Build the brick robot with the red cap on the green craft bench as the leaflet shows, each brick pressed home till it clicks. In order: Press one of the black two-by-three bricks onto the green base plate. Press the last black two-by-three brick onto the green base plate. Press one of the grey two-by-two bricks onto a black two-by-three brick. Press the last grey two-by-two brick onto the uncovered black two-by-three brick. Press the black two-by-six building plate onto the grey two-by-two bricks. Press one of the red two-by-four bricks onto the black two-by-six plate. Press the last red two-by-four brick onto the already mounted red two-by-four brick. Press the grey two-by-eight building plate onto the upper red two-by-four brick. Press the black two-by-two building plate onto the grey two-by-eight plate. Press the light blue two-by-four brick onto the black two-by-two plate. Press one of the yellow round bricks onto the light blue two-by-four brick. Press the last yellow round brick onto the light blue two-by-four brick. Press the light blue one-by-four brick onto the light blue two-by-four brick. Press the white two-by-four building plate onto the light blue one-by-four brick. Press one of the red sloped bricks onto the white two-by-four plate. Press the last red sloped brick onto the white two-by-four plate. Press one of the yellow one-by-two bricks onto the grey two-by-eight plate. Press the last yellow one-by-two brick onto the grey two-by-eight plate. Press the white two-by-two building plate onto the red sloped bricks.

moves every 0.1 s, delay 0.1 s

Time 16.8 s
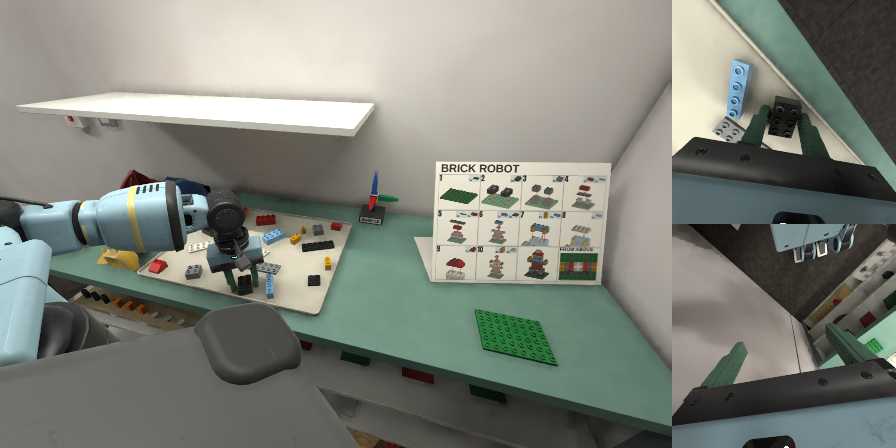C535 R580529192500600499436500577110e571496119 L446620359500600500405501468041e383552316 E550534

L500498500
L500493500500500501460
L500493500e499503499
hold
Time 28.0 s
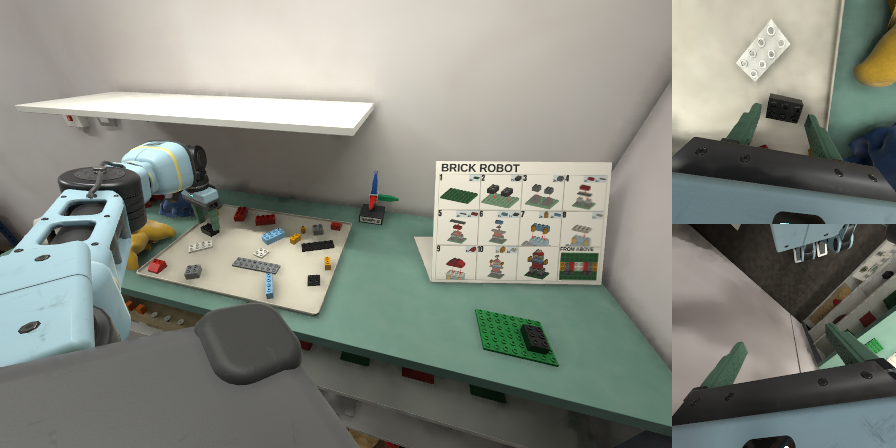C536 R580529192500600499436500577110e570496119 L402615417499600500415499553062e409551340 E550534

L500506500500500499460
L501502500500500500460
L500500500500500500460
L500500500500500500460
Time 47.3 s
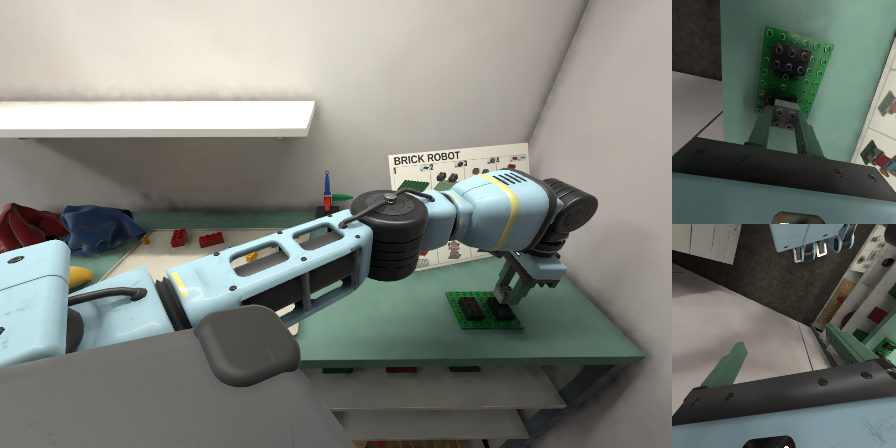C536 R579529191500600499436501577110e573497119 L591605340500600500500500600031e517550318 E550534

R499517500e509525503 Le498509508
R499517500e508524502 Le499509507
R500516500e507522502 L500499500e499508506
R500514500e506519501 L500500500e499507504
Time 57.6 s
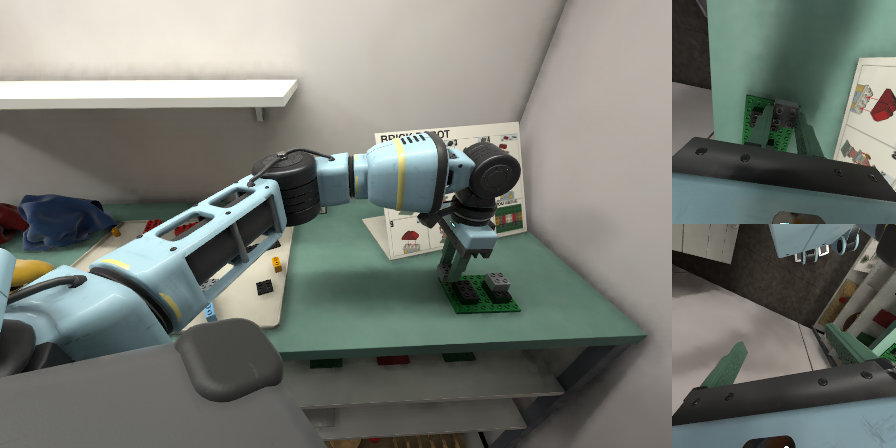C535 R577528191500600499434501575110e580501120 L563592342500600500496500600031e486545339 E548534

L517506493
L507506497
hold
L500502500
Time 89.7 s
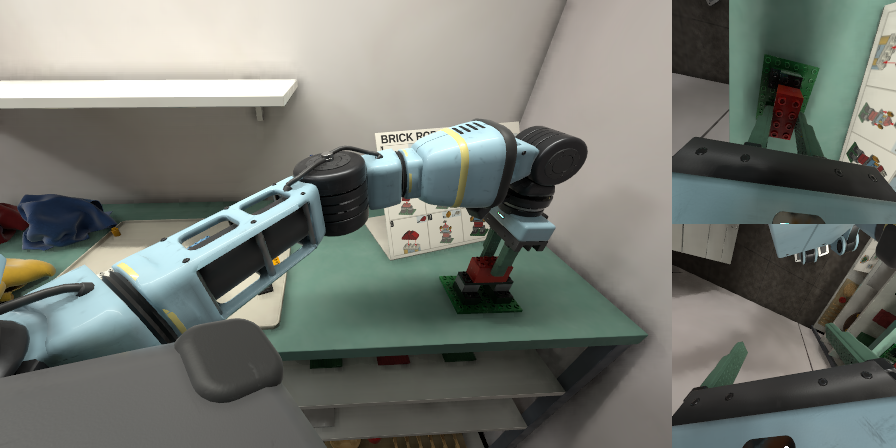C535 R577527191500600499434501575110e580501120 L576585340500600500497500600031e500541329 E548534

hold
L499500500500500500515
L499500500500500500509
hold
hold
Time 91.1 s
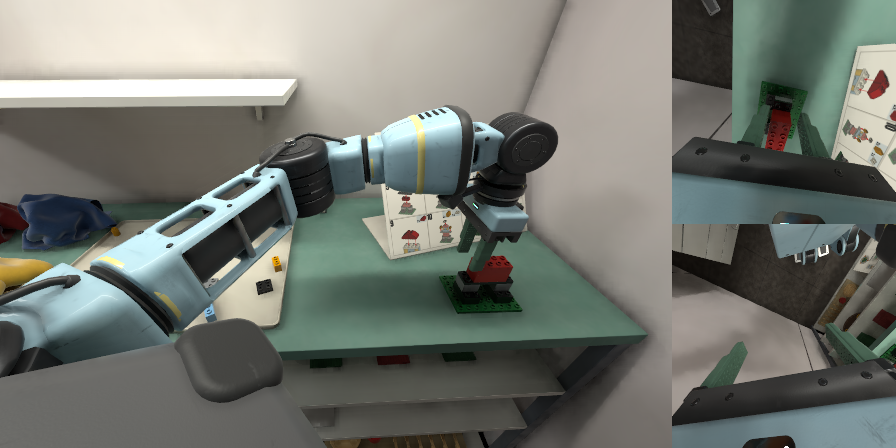C535 R577527191500600499434501575110e580501120 L558580339501600501497499600043e482539340 E548534

L437517498499500501496
L437516498
L437516498e438508510
L437516498499499501500e437506505
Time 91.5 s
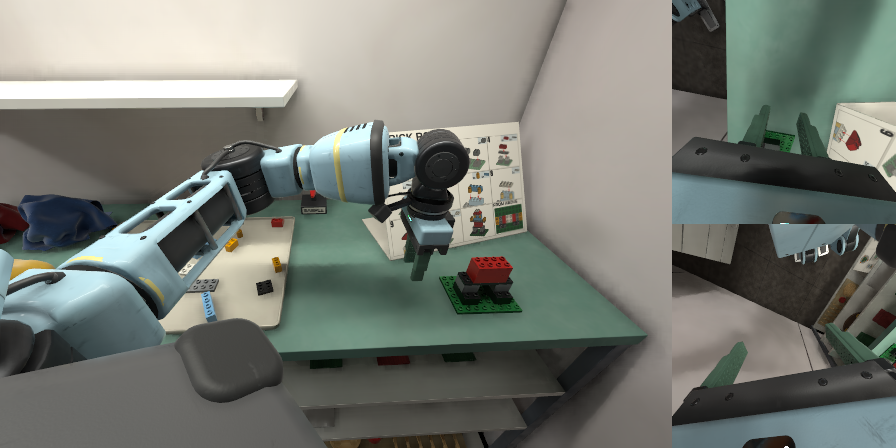C535 R577527191500600499434501575110e580501120 L535587339501600500497500600039e462544347 E548534

L437516498e436507500
L437515498e435506495
L436511500e435504489
L436506502500499500500e434501482
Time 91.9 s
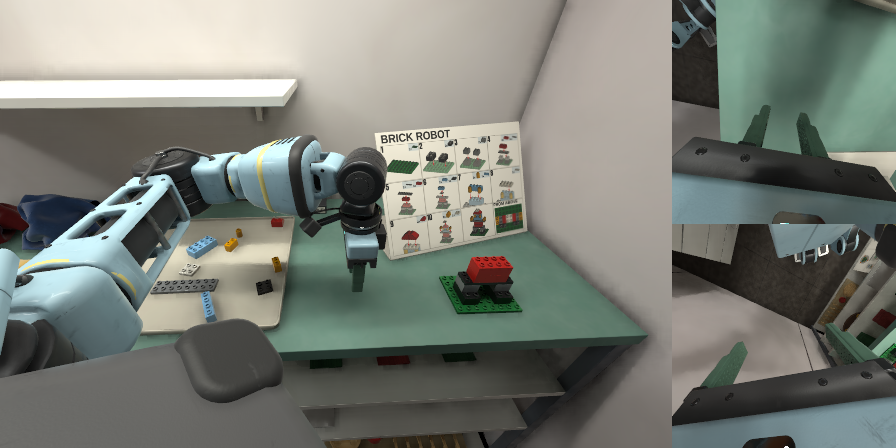C535 R577527191500600499434501575110e580501120 L508593338500600500496500600039e435545347 E548534

L437502504
L436501505
L436500505499500501500
L436499505e443498459
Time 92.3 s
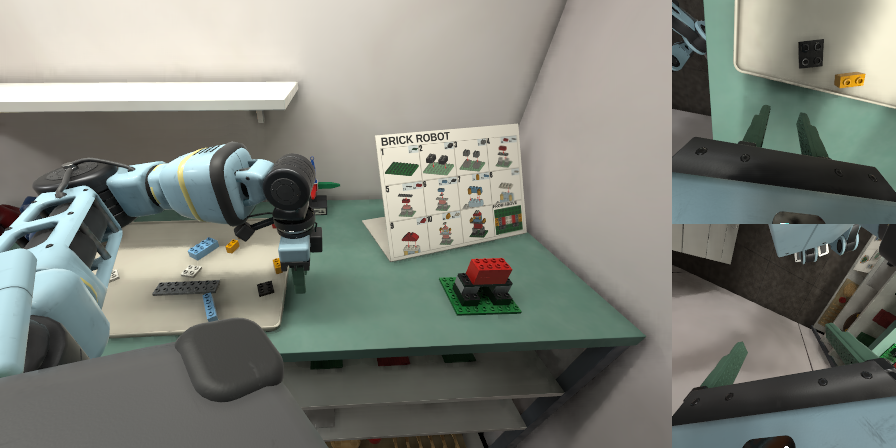C535 R577528191500600499434501575110e580502120 L481595340501600500495500600039e407547337 E548534

L437500505e448500455
L437500505e452500450
L436499505500499500500e458501447
L437500505
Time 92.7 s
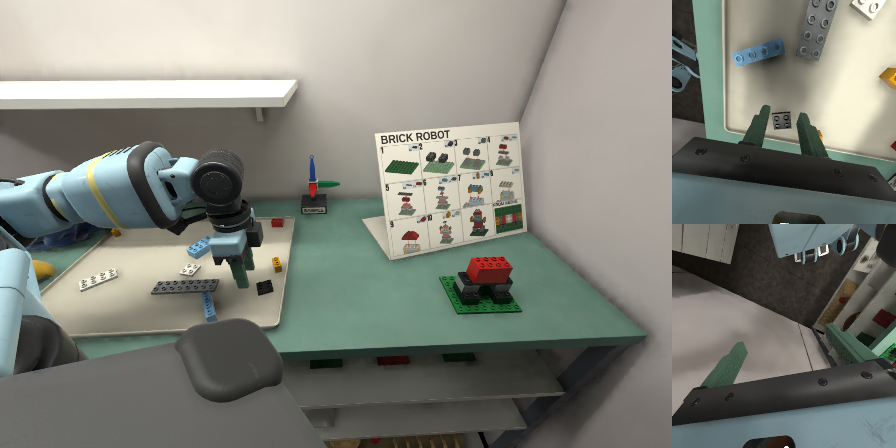C535 R577527191500600499434501575110e580501120 L453594343501600500495500600039e383546318 E548534

L442500505
L449501504
L463503504
L477505502e494502483
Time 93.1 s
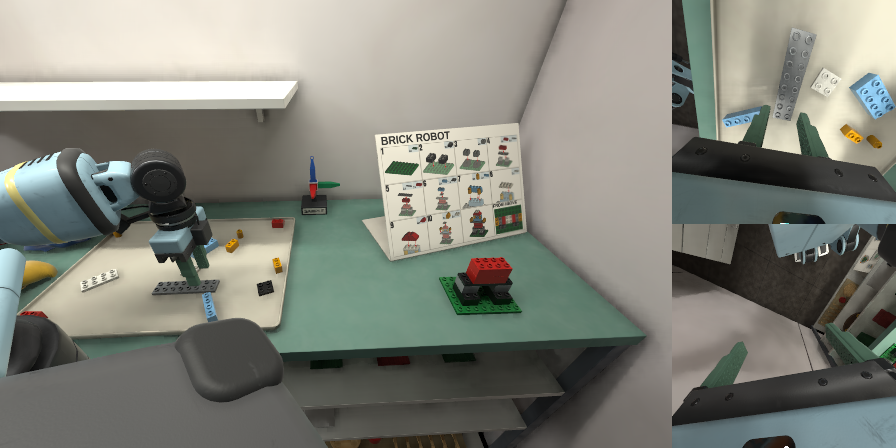C535 R577528191500600499434501575110e580501120 L429595345501600500494500600039e371546297 E548534

L489504501
hold
hold
hold
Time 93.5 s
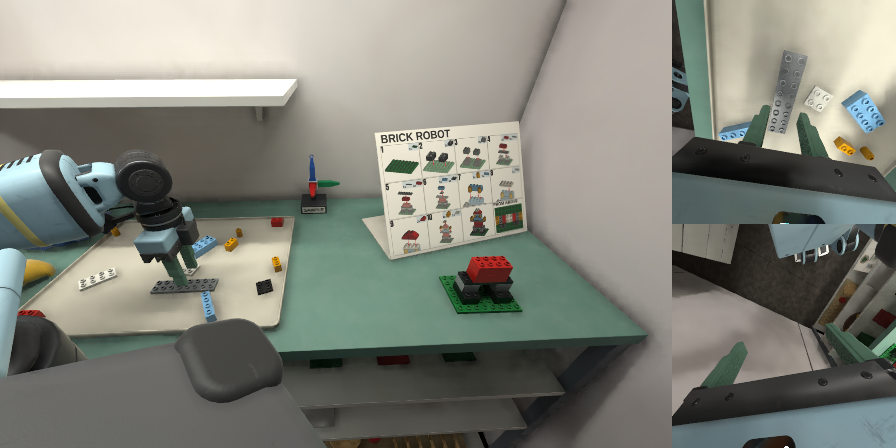C535 R577527191500600499434501575110e580501120 L425595345500600500494500600039e369545292 E548534

hold
L503504499
L505509499
L504516499
L502519500
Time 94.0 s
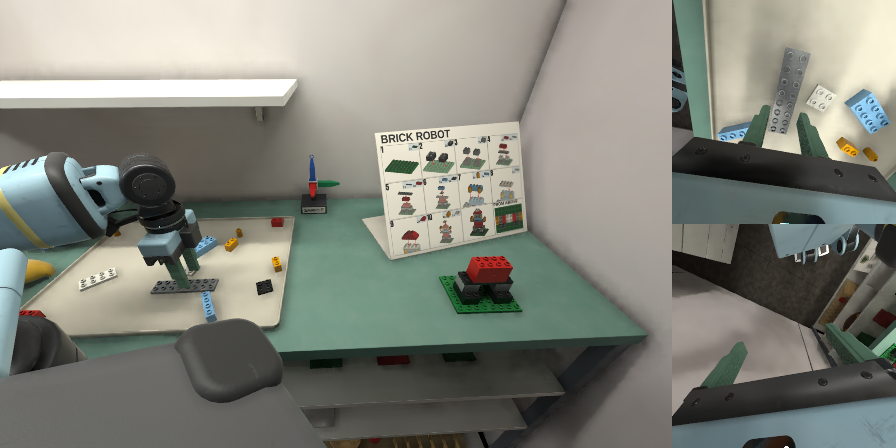C535 R577527191500600499434501575110e580501120 L426598345500600500494500600039e369545292 E548534

L500514499
L500506500500500500461
L500501500
hold
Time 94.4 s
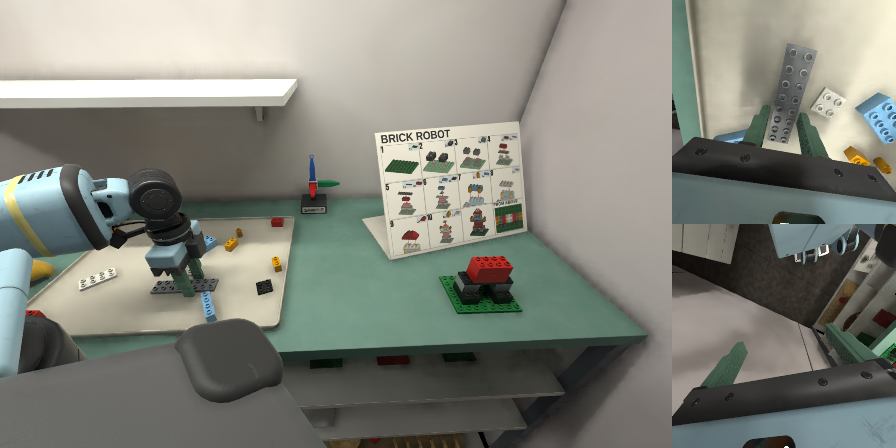C535 R577527191500600499434501575110e580501120 L426603345500600500494500600037e369545293 E548534

hold
L500498500
L500489500e500503500
L504479500e501501503
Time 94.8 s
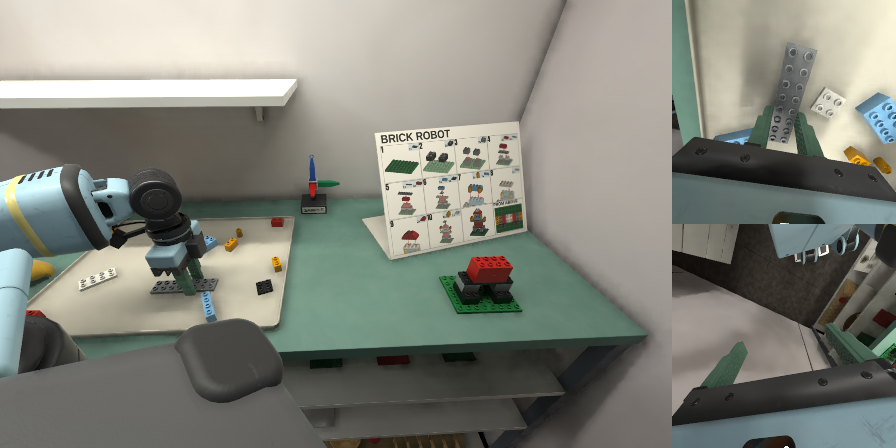C535 R577527191500600499434501575110e580501120 L426603345500600500494500600031e369545293 E548534

L524480499e508499520
L546486497e516500538
L559493496e524501549
L563498495e533500554
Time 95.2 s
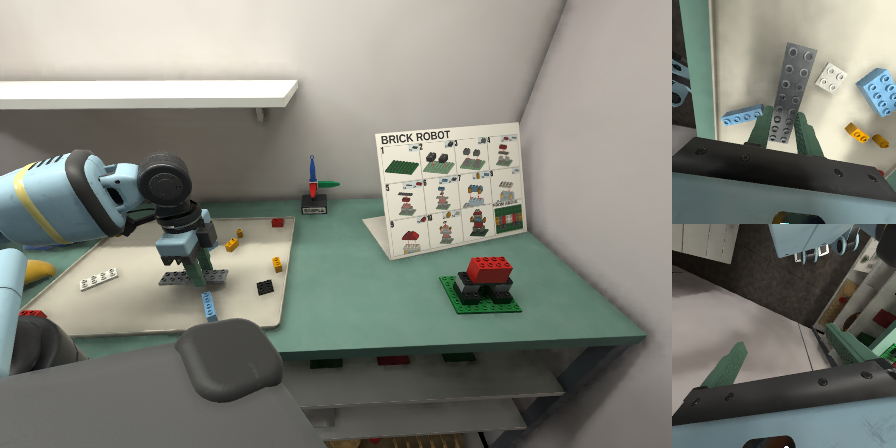C535 R577527191500600499434501575110e580501120 L440595344500600500494500600031e375546306 E548534

L564501494e540501555
L565501495
L565500496
L564500495
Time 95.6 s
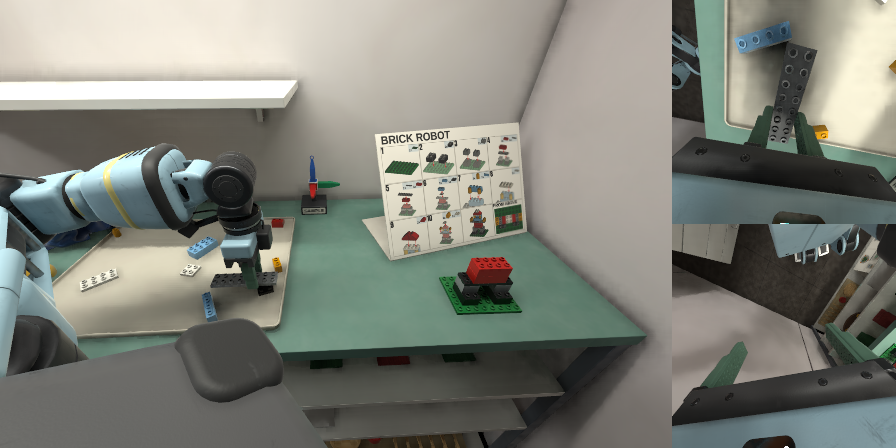C535 R577528191500600499434501575110e580501120 L464595342500600500494500600031e389546324 E548534

L564500495500501500500
L564500495
L564499496
L564496497e563499520
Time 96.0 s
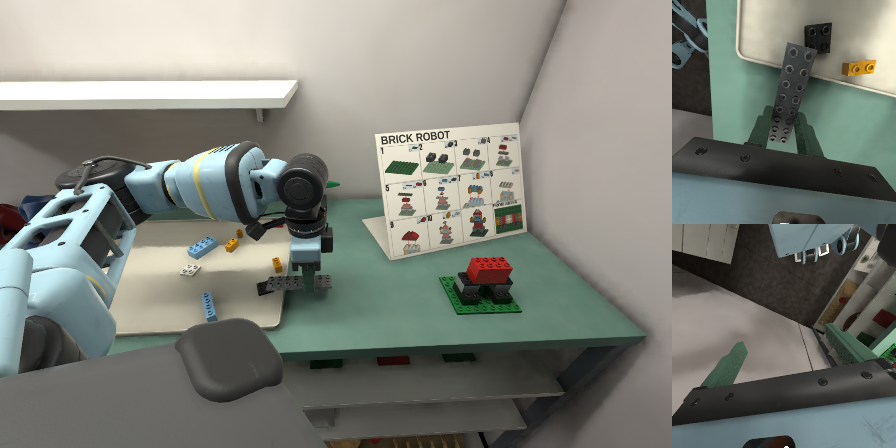C535 R577528191500600499434501575110e580501120 L492595339499600499495500600031e415547342 E548534

L563490499e563495514
L563485501e563492508
L562482501501501499500e563490502
L563481502
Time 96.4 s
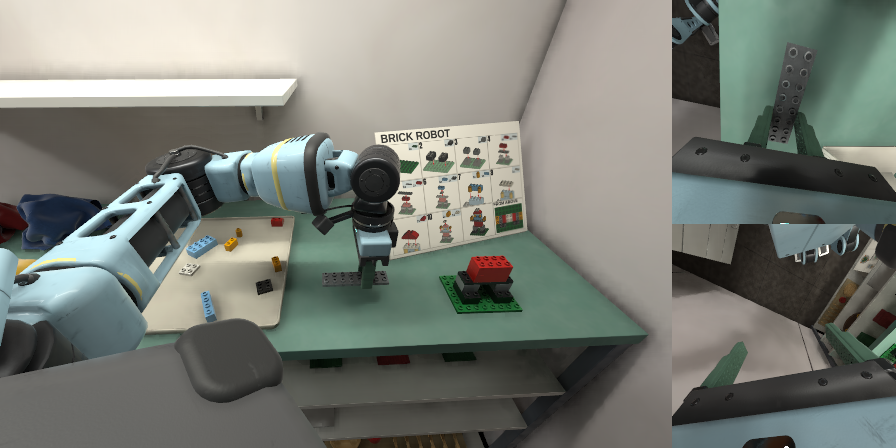C535 R577527191500600499434501575110e580501120 L519591339499600499495501600031e443545348 E548534

L562482502
L562482502
L562481503
L562483503
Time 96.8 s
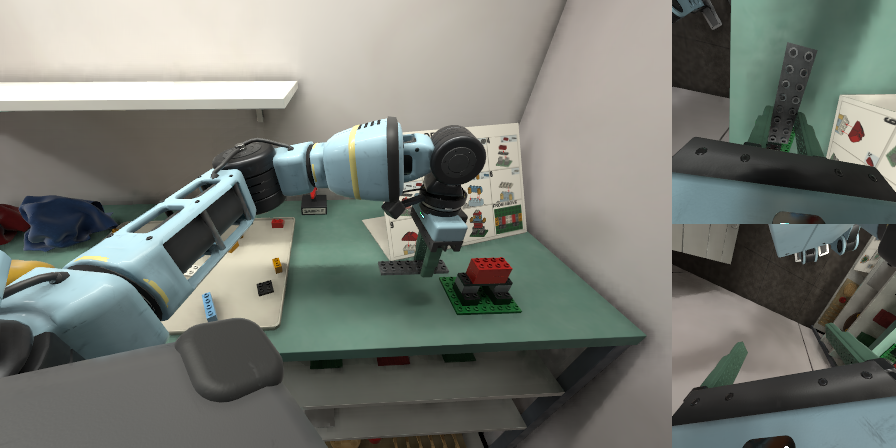C535 R577528191500600499434501575110e580501120 L546583339500600499496501600031e470542345 E548534

L557488503
L550493502
L540498503
L532502503
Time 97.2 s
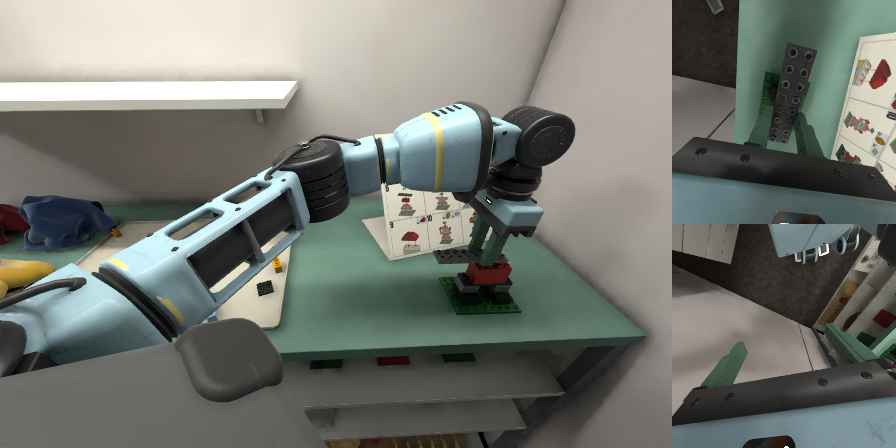C535 R577528191500600499434501575110e580501120 L571578339500600499496501600031e495538333 E548534

L520505503
L509507502
L501506502
hold
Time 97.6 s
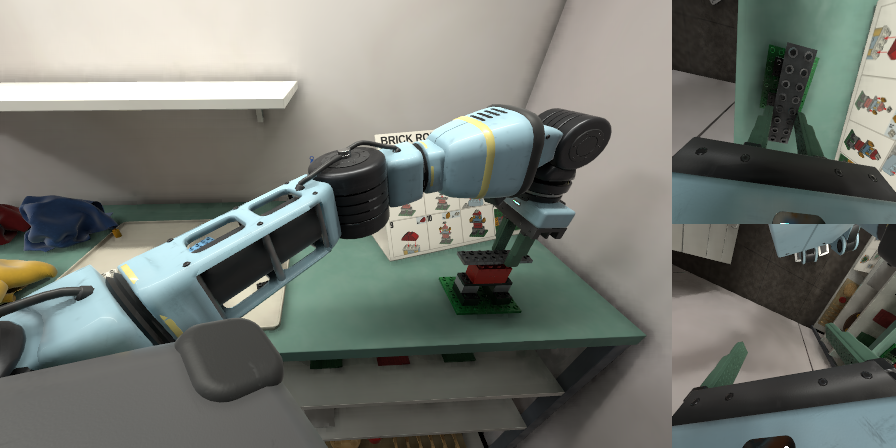C535 R577528191500600499434501575110e580501120 L580579340500600500496500600031e506538324 E548534

hold
hold
hold
L501501500500501500500
L502503500
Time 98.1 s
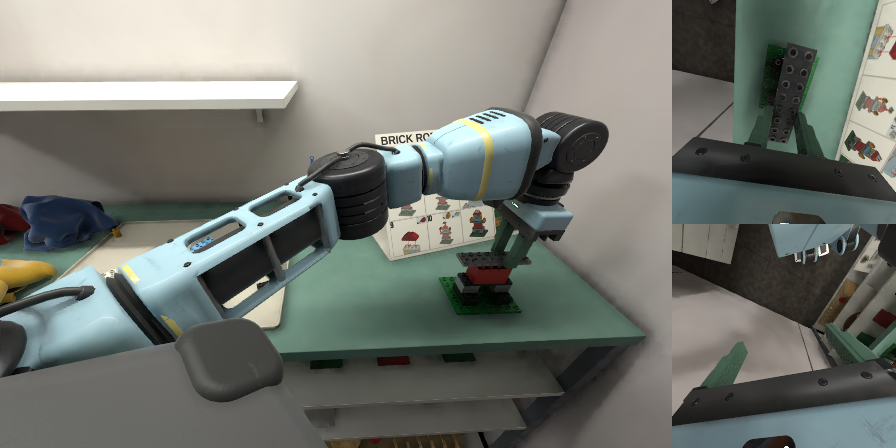C535 R577528191500600499434501575110e580501120 L580580340500600500496500600031e506538324 E548534

L502503500
L500503500
L500503500
L500504500
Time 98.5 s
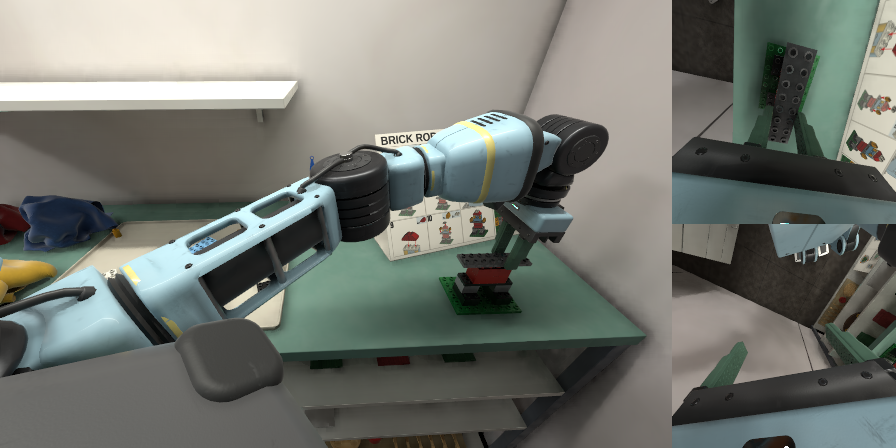C535 R577528191500600499434501575110e580501120 L581581340500600500497500600031e506539324 E548534

L500509500e498501502
L500514500
L500515500
L500512500
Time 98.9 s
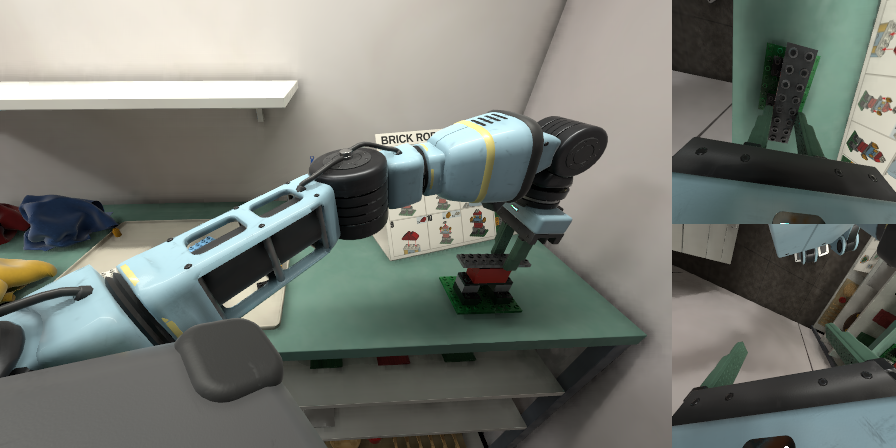C535 R577527191500600499434501575110e580501121 L581582340500600501497499600031e506538325 E548534

L500507500
L500502500
L500500500
hold
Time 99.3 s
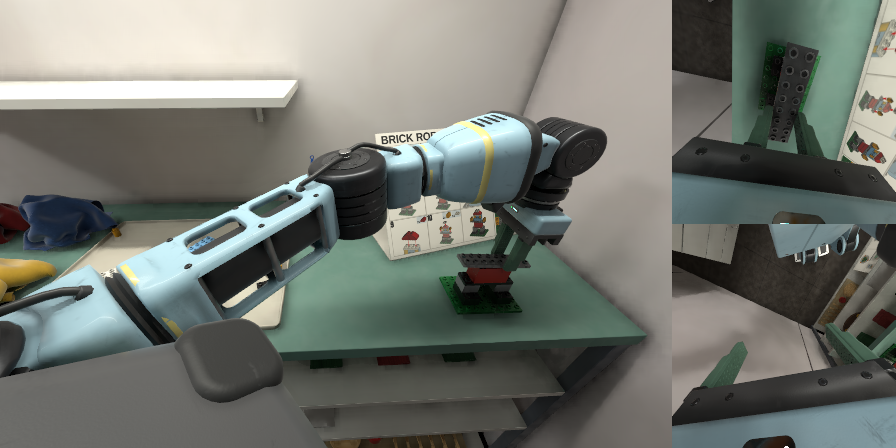C535 R577527191500600499434501575110e580501120 L581582340501600501497499600031e506538325 E548534

hold
L500508500
L500515500
L500516500
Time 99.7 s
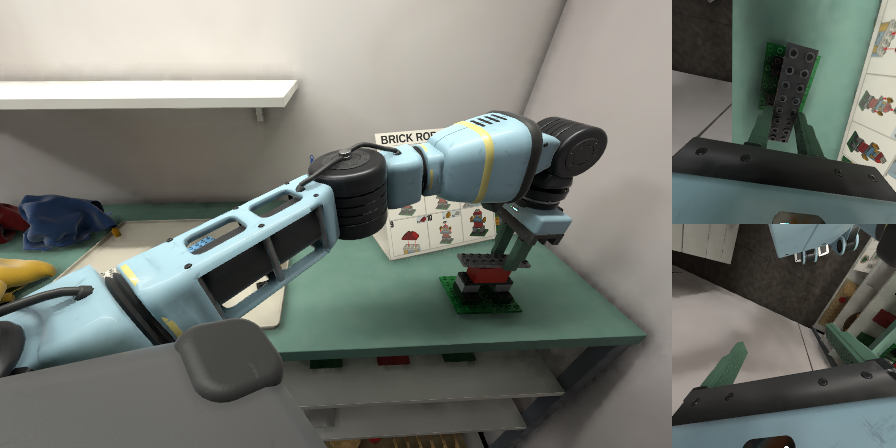C535 R577527191500600499434501575110e580501120 L581582340501600501497499600031e506538325 E548534

L500515500
L500509500
L500503500
L500501500
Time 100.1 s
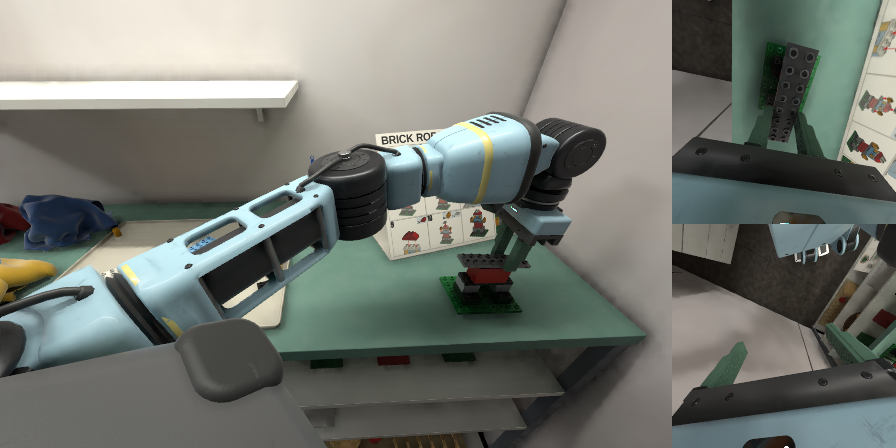C535 R577527191500600499434501575110e580501120 L581582340501600501497499600031e506539325 E548534

hold
hold
L499501500499500501514
L499501500499500501509
